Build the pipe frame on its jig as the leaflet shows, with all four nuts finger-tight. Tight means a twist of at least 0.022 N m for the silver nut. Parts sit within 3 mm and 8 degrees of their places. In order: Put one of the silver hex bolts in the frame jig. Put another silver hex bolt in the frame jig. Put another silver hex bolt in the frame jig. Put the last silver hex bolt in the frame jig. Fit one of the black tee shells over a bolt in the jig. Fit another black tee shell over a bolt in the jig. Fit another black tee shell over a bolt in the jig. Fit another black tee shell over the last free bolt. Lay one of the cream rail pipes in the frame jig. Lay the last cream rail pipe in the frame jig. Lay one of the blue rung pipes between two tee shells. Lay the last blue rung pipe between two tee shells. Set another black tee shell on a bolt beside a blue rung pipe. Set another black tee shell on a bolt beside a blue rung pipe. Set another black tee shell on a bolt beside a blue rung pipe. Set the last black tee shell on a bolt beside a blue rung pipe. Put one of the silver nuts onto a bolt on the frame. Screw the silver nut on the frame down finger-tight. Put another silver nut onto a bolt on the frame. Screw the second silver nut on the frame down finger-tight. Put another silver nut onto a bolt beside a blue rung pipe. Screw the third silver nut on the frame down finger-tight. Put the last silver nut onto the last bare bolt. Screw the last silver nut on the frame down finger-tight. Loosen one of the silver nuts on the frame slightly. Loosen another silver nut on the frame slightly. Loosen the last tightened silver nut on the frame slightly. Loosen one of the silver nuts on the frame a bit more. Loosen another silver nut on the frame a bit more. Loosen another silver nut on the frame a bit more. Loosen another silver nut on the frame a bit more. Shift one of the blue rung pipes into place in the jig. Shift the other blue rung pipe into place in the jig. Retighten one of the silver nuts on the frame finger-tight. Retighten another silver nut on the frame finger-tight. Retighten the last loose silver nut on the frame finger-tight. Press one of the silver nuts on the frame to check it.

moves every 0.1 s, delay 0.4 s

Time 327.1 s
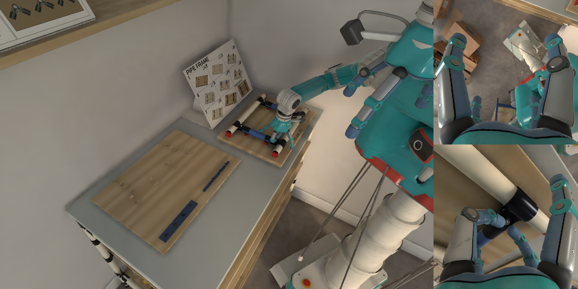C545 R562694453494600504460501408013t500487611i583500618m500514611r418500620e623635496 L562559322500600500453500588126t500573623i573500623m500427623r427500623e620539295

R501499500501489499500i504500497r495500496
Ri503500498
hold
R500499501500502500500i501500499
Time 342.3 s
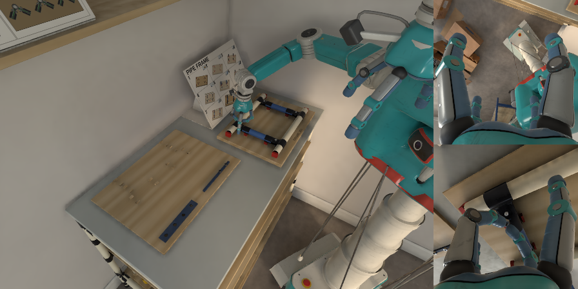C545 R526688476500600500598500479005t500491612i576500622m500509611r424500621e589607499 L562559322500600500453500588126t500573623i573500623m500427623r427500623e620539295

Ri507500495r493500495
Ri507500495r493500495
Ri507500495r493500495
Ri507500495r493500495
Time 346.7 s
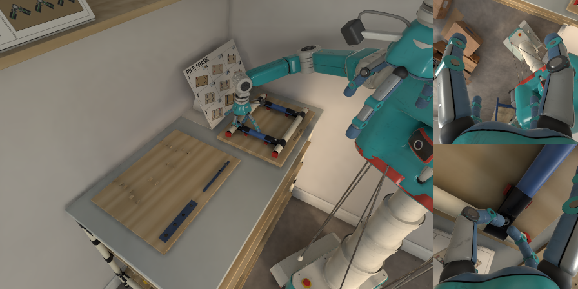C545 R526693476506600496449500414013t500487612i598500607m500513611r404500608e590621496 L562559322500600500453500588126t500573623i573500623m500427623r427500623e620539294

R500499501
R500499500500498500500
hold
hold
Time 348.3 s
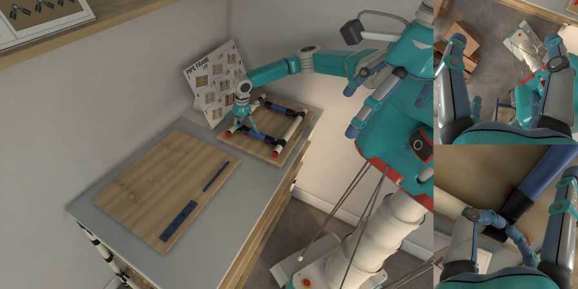C545 R526694476506600496420503440005t500490610i588500615m500509609r409500612e591624496 L562559322500600500453500588126t500573623i573500623m500427623r427500623e620539294

R501491500499477501500t500508493m500489491r506500504
R501494500498454502500t500506495m500492494r506500503
R500495500497444502500t500505495m500494495r504500502
R500495501496442502500t500504496m500495496
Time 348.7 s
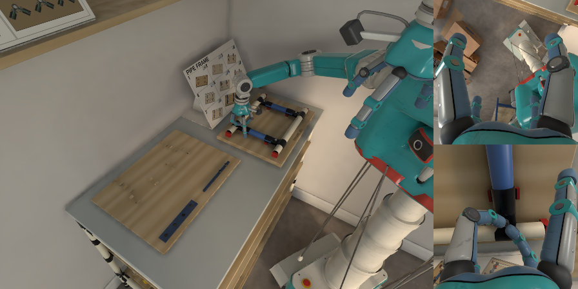C545 R526693476506600496401505486005t500490611i585500617m500509610r415500617e592625495 L562559322500600500453500588126t500573623i573500623m500427623r427500623e620539294

R501499501496442502500t500497503i510500492m500505504r487500491
R501500500497442502500
R500499500497441502500r487500491
R501500500497445502500i507500494r492500494
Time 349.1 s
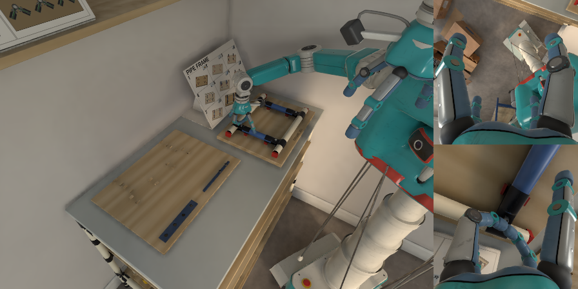C545 R526691476506600496440500420000t500494608i583500619m500505607r420500620e591621497 L562559322500600500453500588126t500573623i573500623m500427623r427500623e620539294

R501503500498466502500r495500496
R501506500499492501500
R500504500501523499500
R500501500503547498500
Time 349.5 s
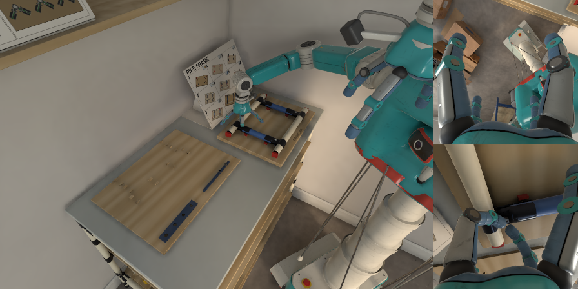C545 R526692476506600497522495403004t500491611i593500611m500509611r406500610e590617497 L562559322500600500453500588126t500573623i573500623m500427623r427500623e620539294

R501500500503557498500e504513497
R501500501503559498500t500498502
R502500501503560497500m500501501
R501500501503560497500m500501502
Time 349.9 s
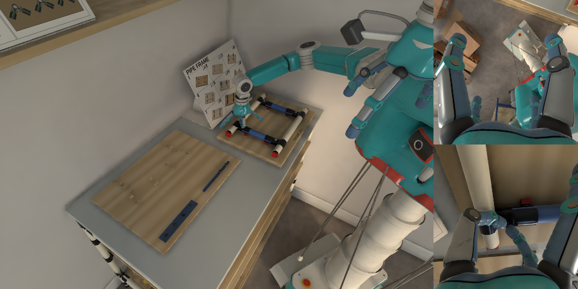C545 R526694476506600496497497400004t500492610i596500609m500509610r404500608e590619497 L562559322500600500453500588126t500573623i573500623m500427623r427500623e620539294

R501501501504559497500t500498502
R501500501504555497500t500498502
R501496500502535499500
R501493500500509500500t500498502
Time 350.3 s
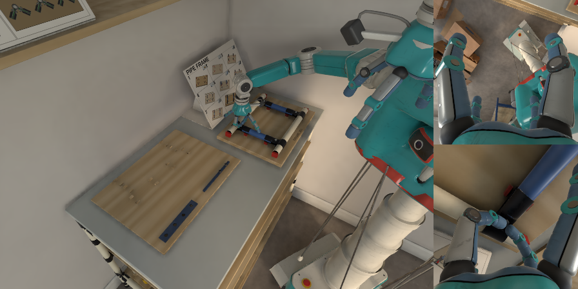C545 R526694476506600496420502439004t500492610i596500608m500509610r404500608e592624495 L562559322500600500453500588126t500573623i573500623m500427623r427500623e620539294

R501493501499478501500t500499501
R501495500497454502500t500500499
R501497500497444502500t500501499m500500499
R500498501497442502500
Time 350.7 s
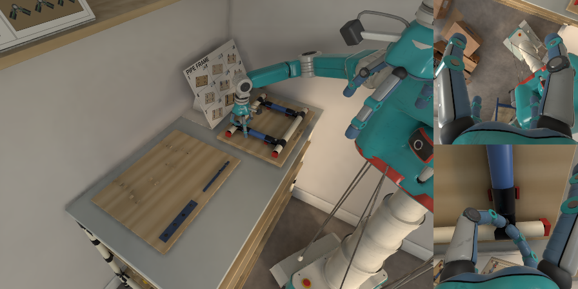C545 R526693476506600496401505485006t500490612i596500608m500509612r404500608e593627495 L562559322500600500453500588126t500573623i573500623m500427623r427500623e620539294

R500498500497442502500
R500498500496442502500
R501499500496441502500
R501500501497446502500
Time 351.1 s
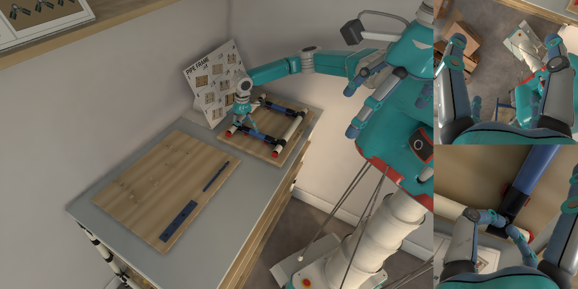C545 R526692477506600496440501420006t500490611i596500608m500509611r404500608e591622496 L562559322500600500453500588126t500573623i573500623m500427623r427500623e620539294

R501503500498467502500
R500506500499492501500
R500504500501523499500
R501501500503547498500
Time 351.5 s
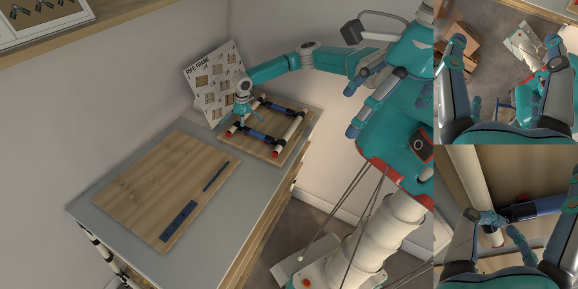C545 R526692476506600496522495403005t500491611i596500608m500509611r404500608e590618497 L562559322500600500453500588126t500573623i573500623m500427623r427500623e620539294

R501501500504557497500
R501501501503559497500m500500501
R501501500503559498500
R501501500504560498500t500498502
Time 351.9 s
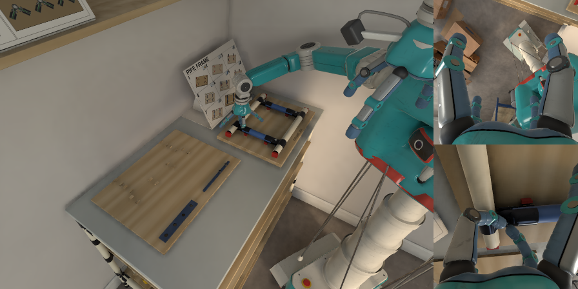C545 R526694476506600496497496400004t500492610i596500608m500509611r404500608e590620496 L562559322500600500453500588126t500573623i573500623m500427623r427500623e620539294

R501501500503560497500
R501500500503555498500m500501502
R501496500502535498500
R501493500500509499500t500499502
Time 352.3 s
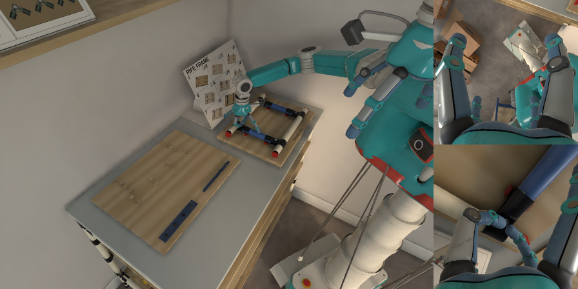C545 R526694476505600496420502440004t500491610i596500608m500509610r404500608e592624495 L562559322500600500453500588126t500573623i573500623m500427623r427500623e620539294

R500493500499478501500t500500501
R500495501498454502500t500501499m500500499
R501497500497444502500m500500499
R500498500496442502500
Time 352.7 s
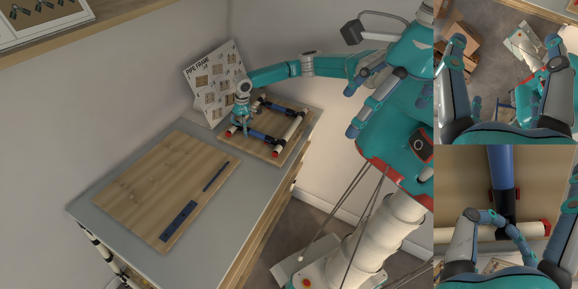C545 R526693476506600496401506487006t500490612i596500608m500509612r404500608e592627495 L562559322500600500453500588126t500573623i573500623m500427623r427500623e620539294

R500498500496441502500
R501498500496441503500
R501499500497442503500
R501499501497446502500
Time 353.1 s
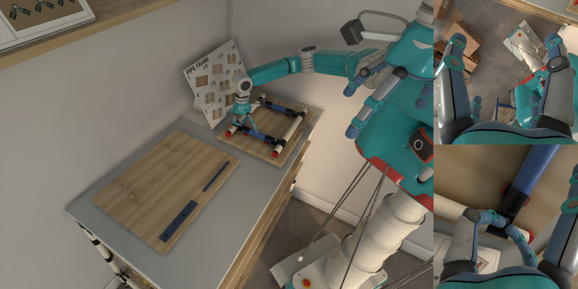C545 R526692476506600496440501420005t500491611i596500608m500509611r404500608e591622496 L562559322500600500453500588126t500573623i573500623m500427623r427500623e620539294

R500499500498466501500
R500499500
hold
R501498500500500500500
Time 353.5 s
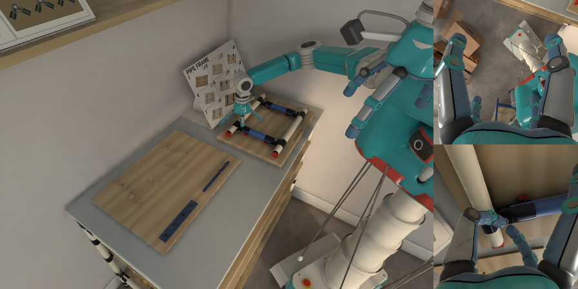C545 R526692476506600496522495403005t500491611i596500608m500509611r404500608e590618497 L562559322500600500453500588126t500573623i573500623m500427623r427500623e620539294

R501499500
R500503501
R500506501500504500500
R500504500501525499500
R501501500503547498500e504511498
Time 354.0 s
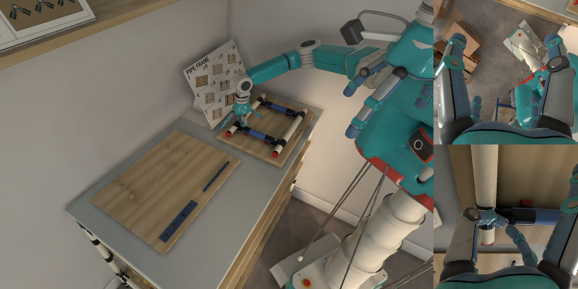C545 R526692476506600496532495405005t500491611i596500608m500509611r404500608e590617497 L562559322500600500453500588126t500573623i573500623m500427623r427500623e620539294

R501500500504556498500
R501500500503558498500m500501502
R501500501503559498500
R501500501503559497500
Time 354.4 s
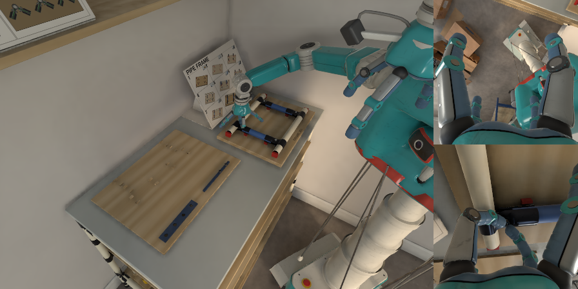C545 R526694476506600496496496400004t500491611i596500608m500509610r404500608e590621496 L562559322500600500453500588126t500573623i573500623m500427623r427500623e620539294

R501500500503559497500m500502503
R501500500503555498500
R501496500502535499500m500503503
R501493501501509499500
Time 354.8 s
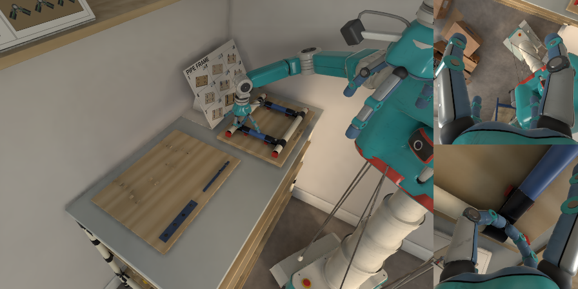C545 R526694476506600496420502440004t500490611i596500608m500508610r404500608e592625495 L562559322500600500453500588126t500573623i573500623m500427623r427500623e620539295

R500493501499478500500
R500495500497453502500m500500499
R500497500497444502500m500499499
R501498500497442502500
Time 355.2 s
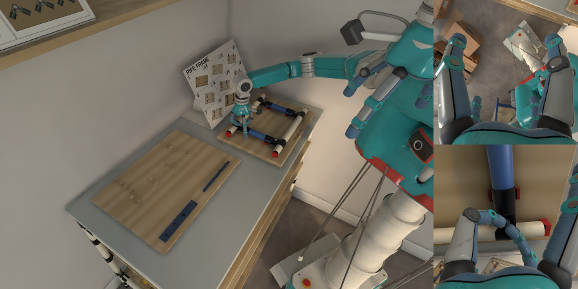C545 R526693477506600496401505486006t500491611i596500608m500510612r404500608e593627495 L562559322500600500453500588126t500573623i573500623m500427623r427500623e620539295

R500498500496442502500
R501499500496441502500
R501499500496441503500
R501500500497446503500
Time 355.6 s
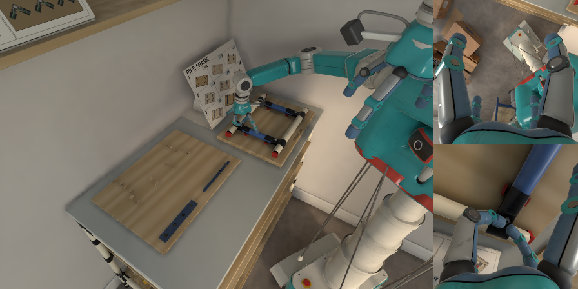C545 R526692476506600497440501420006t500491611i596500608m500510612r404500608e591622496 L562559322500600500453500588126t500573623i573500623m500427623r427500623e620539295

R500503500498467501500
R500505500500493500500
R501504500501523499500
R501501500503547498500
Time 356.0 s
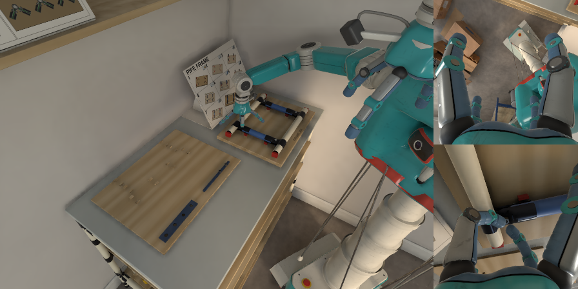C545 R526692476506600496522495403006t500491611i596500608m500510612r404500608e590619497 L562559322500600500453500588126t500573623i573500623m500427623r427500623e620539295

R501501501504557498500
R501501501503559498500t500499501
R501501500503560498500
R501501500503559497500t500499502e504515495
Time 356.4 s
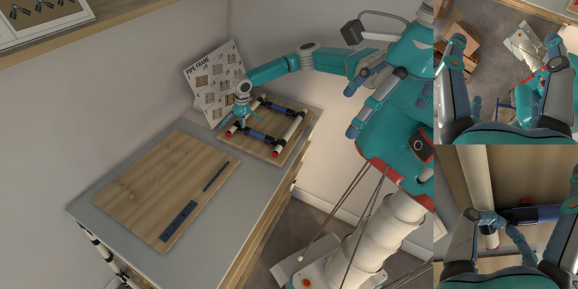C545 R526694476506600496496496400004t500491610i596500608m500509611r404500608e590621496 L562559322500600500453500588126t500573623i573500623m500427623r427500623e620539295

R501501500503559497500
R501500501503555498500
R501497500502535498500
R501494500501509499500m500502502
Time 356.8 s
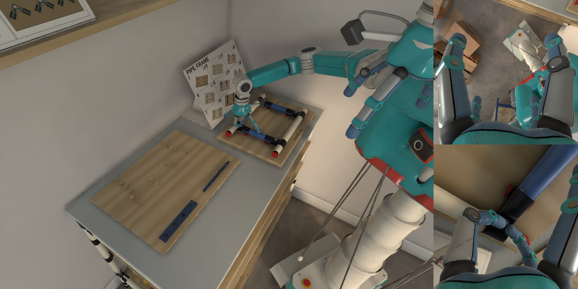C545 R526694476506600496420502439004t500491610i596500608m500509610r404500608e592625495 L562559322500600500453500588126t500573623i573500623m500427623r427500623e620539294

R500493500499478501500m500501501
R501495500497454502500t500500499
R501497500497444502500m500500499
R500498501497442502500
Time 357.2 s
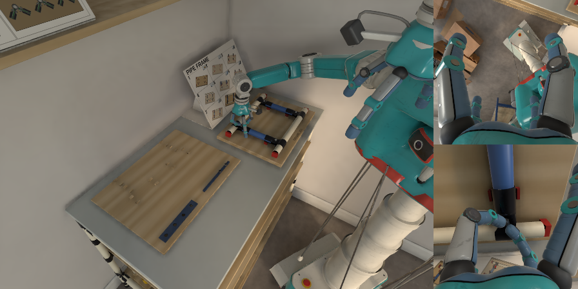C545 R526693476506600496401505486005t500490612i596500608m500509611r404500608e593628494 L562559322500600500453500588126t500573623i573500623m500427623r427500623e620539294

R500498500496442502500
R501498500496442502500
R501499501497442503500
R501500501497446503500
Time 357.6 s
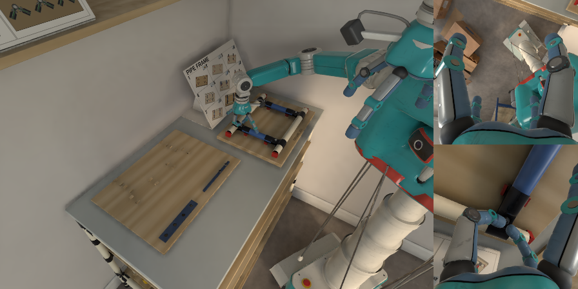C545 R526692476506600497440501420006t500490611i596500608m500510611r404500608e591623496 L562559322500600500453500588126t500573623i573500623m500427623r427500623e620539294

R501503500498466501500
R500506500499492500500
R500504500501523499500
R501501500503547498500m500500501
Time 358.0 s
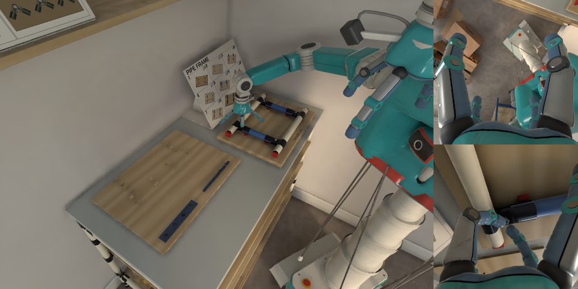C545 R526692477506600496522495403006t500490611i596500608m500510611r404500608e590619497 L562559322500600500453500588126t500573623i573500623m500427623r427500623e620539294

R501500500504557498500
R501500501504559498500
R500500501503559498500m500501502
R501500500503560498500t500501500m500502503
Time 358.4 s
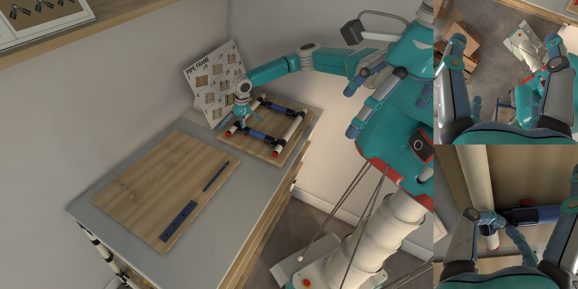C545 R526694476506600496497496400005t500490611i596500608m500509610r404500608e590621496 L562559322500600500453500588126t500573623i573500623m500427623r427500623e620539294

R501500500503560497500
R501500501503555497500e503515494
R500496501502534498500
R501493500501509500500m500503504
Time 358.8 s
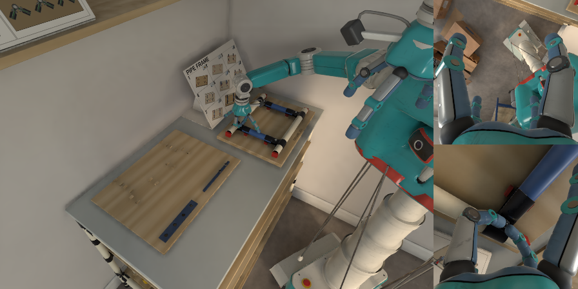C545 R526694476505600496421502439004t500490611i596500608m500508610r404500608e592625495 L562559322500600500453500588126t500573623i573500623m500427623r427500623e620539294

R501493500499478501500m500502502
R500495501497454502500m500500499
R500497501497444502500
R500498500497442502500
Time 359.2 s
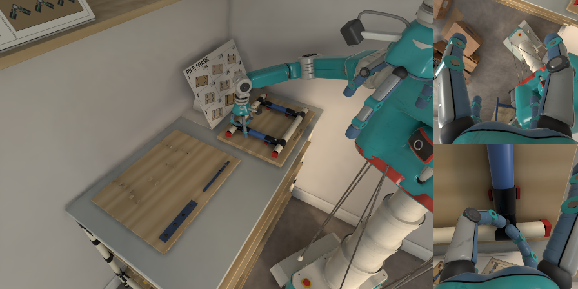C545 R526693476506600496401505485005t500491611i596500608m500510612r404500608e593628494 L562559322500600500453500588126t500573623i573500623m500427623r427500623e620539294

R501498500496442502500
R501498500496442502500
R501499500497442503500
R500500500497446503500
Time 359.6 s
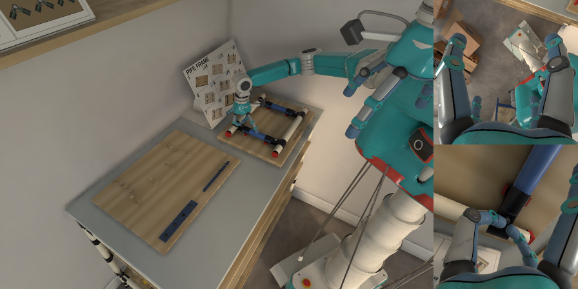C545 R526692477506600497432502427005t500491611i596500608m500510612r404500608e592625495 L562559322500600500453500588126t500573623i573500623m500427623r427500623e620539294

R500499500498467501500
R500498500499488500500
hold
hold
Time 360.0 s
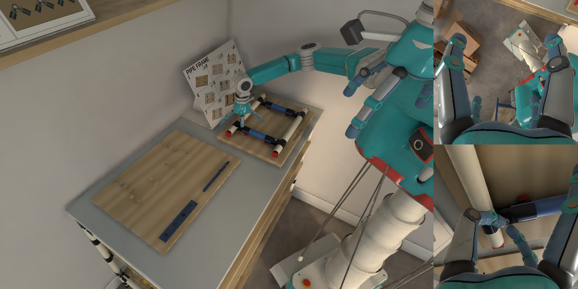C545 R526692476506600496522495403005t500491611i596500608m500510611r404500608e591619497 L562559322500600500453500588126t500573623i573500623m500427623r427500623e620539294

R501503501
R501506500500505500500
R501504500502525499500
R501501500503546498500
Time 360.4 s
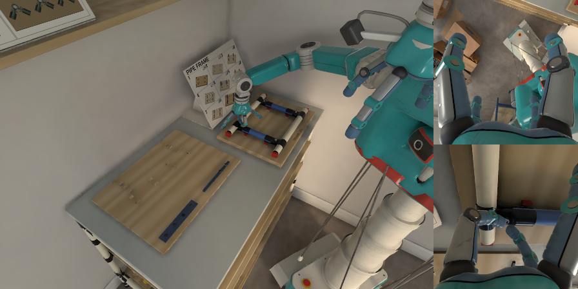C545 R526692476506600496532494406005t500491611i596500608m500510611r404500608e590619497 L562559322500600500453500588126t500573623i573500623m500427623r427500623e620539294

R501501500503556498500t500499500
R500501501504559498500
R500500501504559498500m500501502
R501500500503559498500
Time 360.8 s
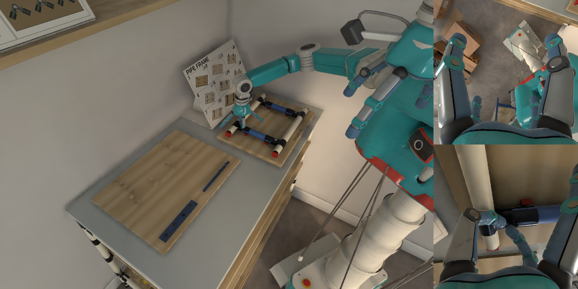C545 R526694476506600496496496400005t500491611i596500608m500509610r404500608e591621496 L562559322500600500453500588126t500573623i573500623m500427623r427500623e620539294

R501500500503559498500m500502503
R501499501503555497500t500501500
R501496501502534498500m500503504
R501493501501509500500
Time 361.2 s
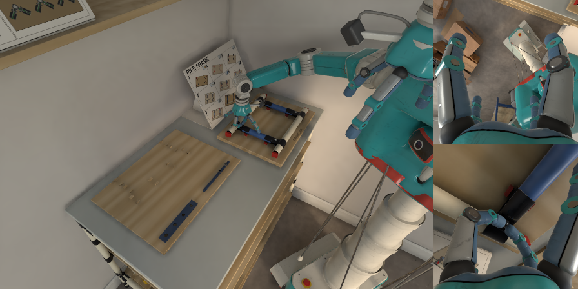C545 R526694476505600496420502440005t500490611i596500608m500508609r404500608e592626495 L562559322500600500453500588126t500573623i573500623m500427623r427500623e620539294

R501493500499478501500
R500495500497454502500m500500499
R500497500496444502500
R500498500497442502500
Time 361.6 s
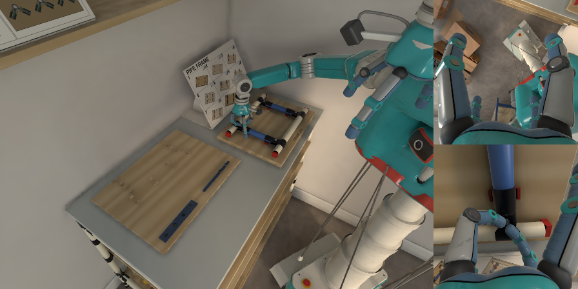C545 R526693477506600497401505486006t500491611i596500608m500510612r404500608e593628494 L562559322500600500453500588126t500573623i573500623m500427623r427500623e620539294

R501498500497442502500
R501498500497441502500
R500499500496441502500
R500500500496446502500
